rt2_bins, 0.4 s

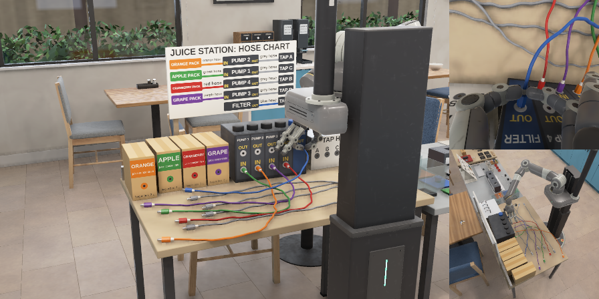R 556 -99 925, 2 10 -99, -11 99 10, 5, tips 0 -15 158, 30 113 167, 0 14 158, -30 110 168. Base. Camera -1181 764 1508, 92 -28 -29, -30 -95 -2

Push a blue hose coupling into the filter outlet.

0 128 128 128 128 128 128 208 128 126 128 128 133 124 128 131 129 128 133 124 128 128 128
